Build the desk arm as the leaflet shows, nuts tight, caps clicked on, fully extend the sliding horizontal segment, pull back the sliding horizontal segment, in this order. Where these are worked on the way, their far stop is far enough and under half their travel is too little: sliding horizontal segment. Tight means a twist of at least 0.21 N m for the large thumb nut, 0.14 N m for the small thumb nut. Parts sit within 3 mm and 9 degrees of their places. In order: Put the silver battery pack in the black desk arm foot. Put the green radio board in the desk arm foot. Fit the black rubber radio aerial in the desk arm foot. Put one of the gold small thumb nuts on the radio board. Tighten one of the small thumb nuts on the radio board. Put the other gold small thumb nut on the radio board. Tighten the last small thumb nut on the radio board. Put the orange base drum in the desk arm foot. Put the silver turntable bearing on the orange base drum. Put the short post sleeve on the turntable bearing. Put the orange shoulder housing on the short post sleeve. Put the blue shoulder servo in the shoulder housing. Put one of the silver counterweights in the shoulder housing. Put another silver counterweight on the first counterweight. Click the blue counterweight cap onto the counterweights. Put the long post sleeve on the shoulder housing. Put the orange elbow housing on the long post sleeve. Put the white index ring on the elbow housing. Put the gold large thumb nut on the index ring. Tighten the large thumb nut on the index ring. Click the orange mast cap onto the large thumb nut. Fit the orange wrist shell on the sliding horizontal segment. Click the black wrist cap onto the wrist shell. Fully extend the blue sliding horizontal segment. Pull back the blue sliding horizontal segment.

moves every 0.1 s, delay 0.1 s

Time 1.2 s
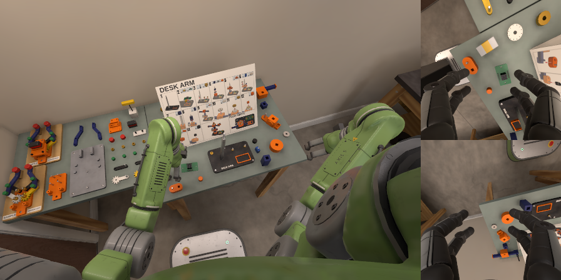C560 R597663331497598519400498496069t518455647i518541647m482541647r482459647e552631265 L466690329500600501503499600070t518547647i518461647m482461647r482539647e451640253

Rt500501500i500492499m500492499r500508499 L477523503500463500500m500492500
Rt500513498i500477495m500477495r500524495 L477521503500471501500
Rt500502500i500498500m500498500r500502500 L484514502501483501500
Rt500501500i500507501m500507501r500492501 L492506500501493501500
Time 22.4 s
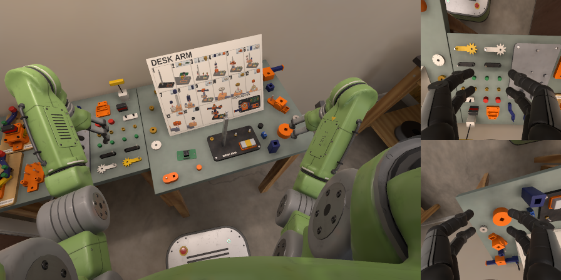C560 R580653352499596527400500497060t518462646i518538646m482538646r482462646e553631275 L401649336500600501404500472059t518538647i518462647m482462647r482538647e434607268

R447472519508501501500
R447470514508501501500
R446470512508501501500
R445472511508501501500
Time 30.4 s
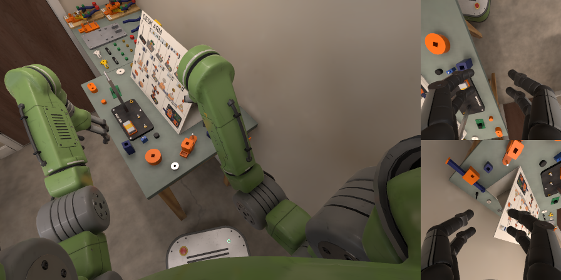C560 R498613354500581559400499502060t518462646i518538646m482538646r482462646e530622281 L402649336500600502404501472059t518538647i518462647m482462647r482538647e436607270

B527458500
B530452500
B530452500
B527457501
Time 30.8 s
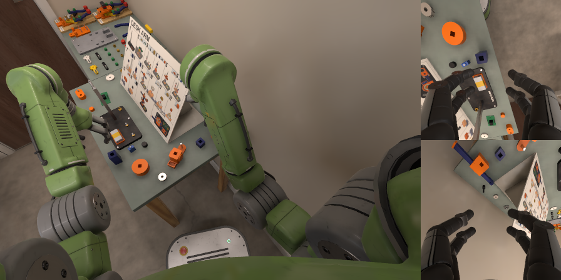C560 R499614354500581559400498502060t518462646i518538646m482538646r482462646e530622280 L402648336500600501404500472059t518538647i518462647m482462647r482538647e436607270

B520469501
B511483500
hold
hold
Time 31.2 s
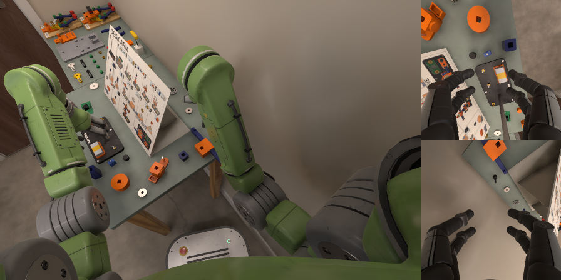C561 R497614352499581559400498502060t518462646i518538646m482538646r482462646e526622276 L400648335499600501404500472059t518538647i518462647m482462647r482538647e432607265

hold
hold
hold
hold
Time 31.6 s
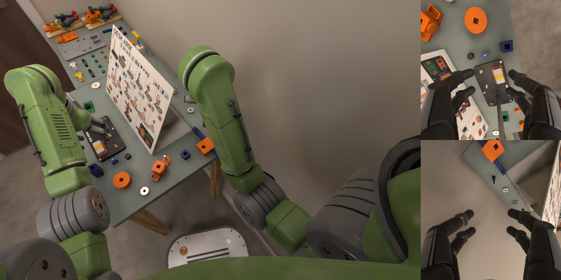C560 R498613354500581559400499502060t518462646i518538646m482538646r482462646e529622279 L401649336500600501404501472059t518538647i518462647m482462647r482538647e435607269

hold
hold
hold
hold
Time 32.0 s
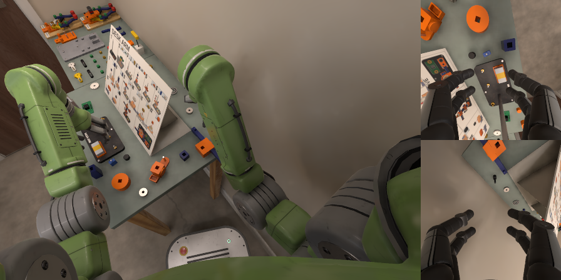C560 R498614353500581559400498502060t518462646i518538646m482538646r482462646e528622278 L401649336500600501404500472059t518538647i518462647m482462647r482538647e434607268

R501511496500505500500
R501522493499511500500e504506489 Le500501501
R500526491499514500500e505507487
R500524490500515500500e503507490
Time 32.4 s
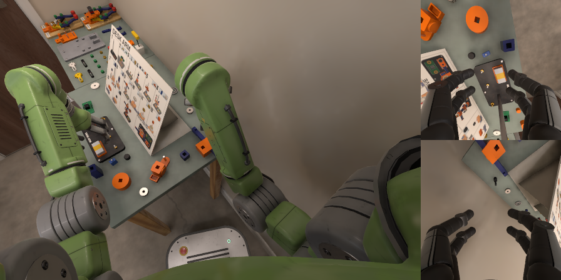C560 R498620351505581558401499511060t518462646i518538646m482538646r482462646e529625275 L401649336500600501404500472059t518538647i518462647m482462647r482538647e434608268

R501524491500515500500e501509493
R501524492500515500500e501507494
R501526491500514500500
R501526491501513500500
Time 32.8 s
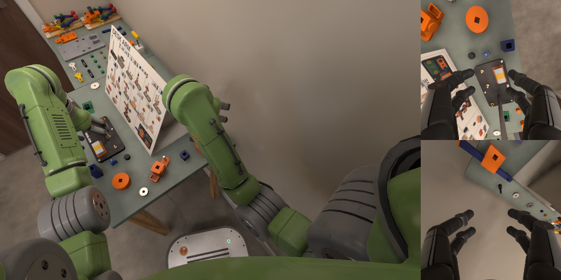C560 R498629348518581556405498532060t518462646i518538646m482538646r482462646e530627272 L401649336500600501404500472059t518538647i518462647m482462647r482538647e434608268

R501517493501508500500
hold
hold
hold
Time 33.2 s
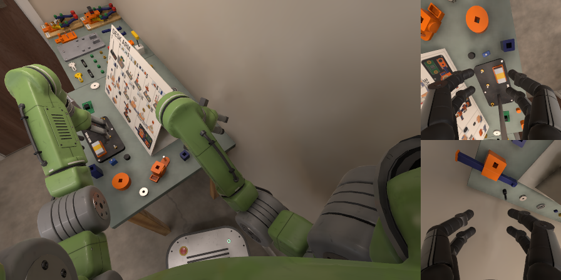C560 R499635346523581554409498541060t518462646i518538646m482538646r482462646e530629271 L401649336500600501404500472059t518538647i518462647m482462647r482538647e434608268

hold
hold
hold
R502499500
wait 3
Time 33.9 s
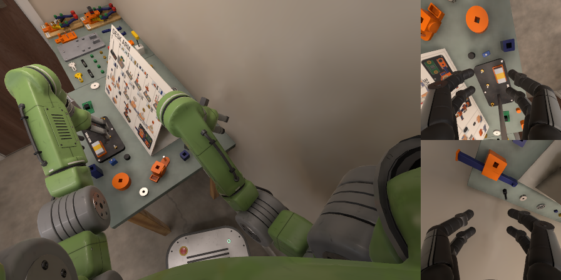C560 R499635346523581554409498541060t518462646i518538646m482538646r482462646e530629271 L401649336500600501404500472059t518538647i518462647m482462647r482538647e434608268

R499496507 L489499502
R497492514 L475499505
R496490519 L460500508
R496490518 L450501510
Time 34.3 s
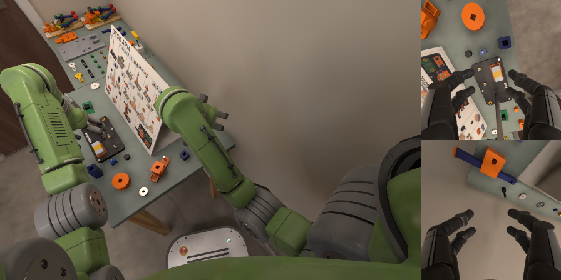C560 R498633350523581554409498541060t518462646i518538646m482538646r482462646e527628275 L394649338500600501404500472059t518538647i518462647m482462647r482538647e429607273

R497493512 L443500511
L440498510
L442499509
L445500509e465482519
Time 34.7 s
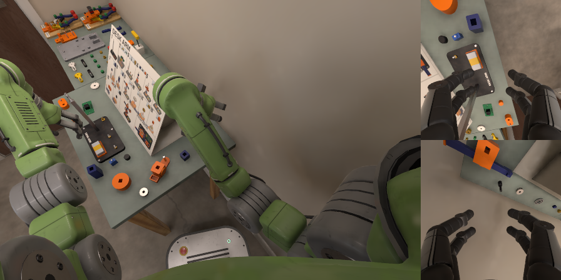C560 R497631354523581554409499541060t518462646i518538646m482538646r482462646e526626277 L371649342501600500404501472059t518538647i518462647m482462647r482538647e415601281

L455500508
L467498507
L483498504
L494498501
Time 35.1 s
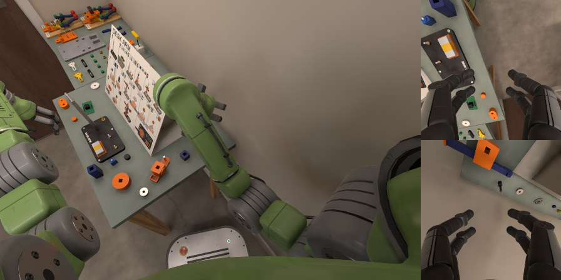C560 R497631354523581554409498541060t518462646i518538646m482538646r482462646e526627277 L354649345501600500404501472059t518538647i518462647m482462647r482538647e405595287

hold
L502498499
hold
hold
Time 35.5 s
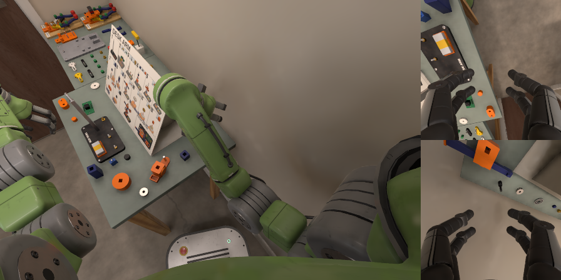C560 R497631354523581554409498541060t518462646i518538646m482538646r482462646e526627277 L353649346500600501404500472059t518538647i518462647m482462647r482538647e405595287

L502499500
hold
hold
L502499499
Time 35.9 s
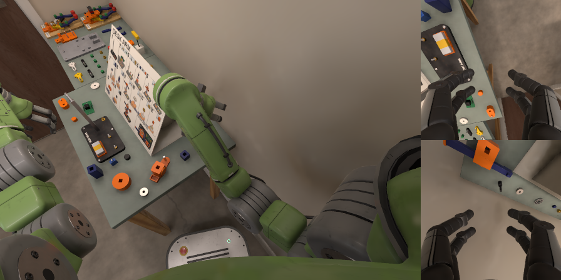C560 R497631354523581554409498541060t518462646i518538646m482538646r482462646e526627277 L354649346500600501404500472059t518538647i518462647m482462647r482538647e405595287

hold
hold
B499502497
B494510490
B487522479
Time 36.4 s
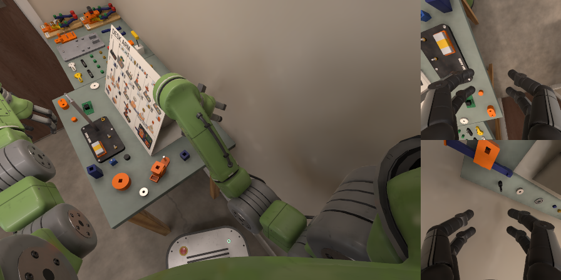C560 R497632354523581554409498541060t518462646i518538646m482538646r482462646e525627276 L353649346500600501404500472059t518538647i518462647m482462647r482538647e404595286

B481534467
B476544457
B472551450
B469556446
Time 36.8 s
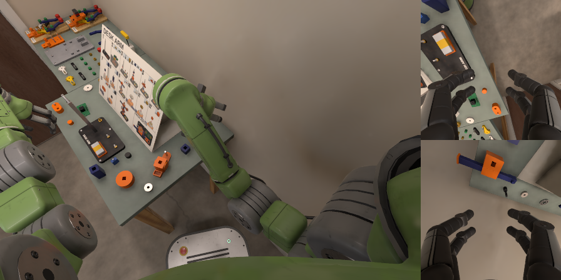C560 R497631354523581554409498541060t518462646i518538646m482538646r482462646e525627276 L353649345500600501404500472059t518538647i518462647m482462647r482538647e404596286

B468559443
B468559443
B470556445
L501499500 B473550451
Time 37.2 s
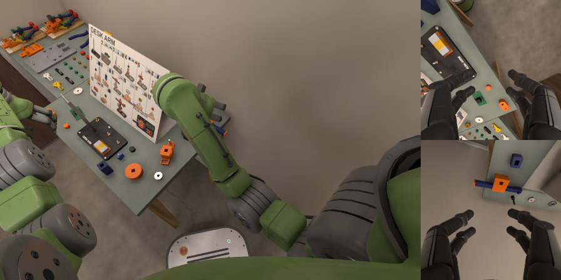C560 R497631355523581554409498541060t518462646i518538646m482538646r482462646e526627278 L354649346500600501404500472059t518538647i518462647m482462647r482538647e405595288

B477542459
B482532469
B488521479
B494510490
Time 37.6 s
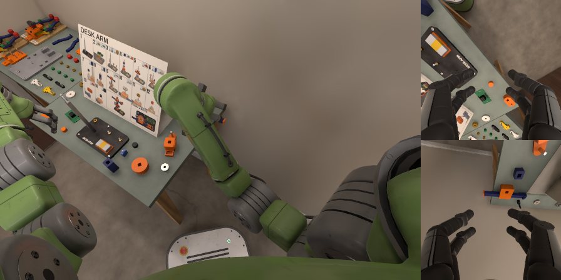C560 R498631355523581554409498541060t518462646i518538646m482538646r482462646e527627278 L355649347500600501404501472059t518538647i518462647m482462647r482538647e407595288

B498507493
B499513489
B498524478
R496498497500500500500 B497535470
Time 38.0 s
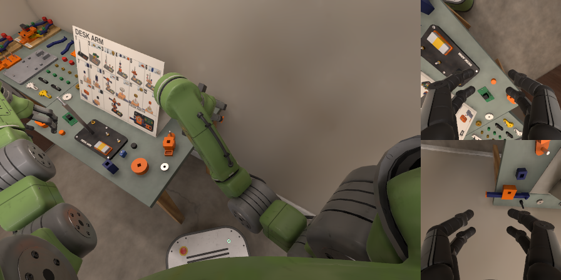C560 R496632354522581554409498541060t518462646i518538646m482538646r482462646e523627276 L353648346499600501404500472059t518538647i518462647m482462647r482538647e403595286

B497544462
B496551456
B496556451
B496558449
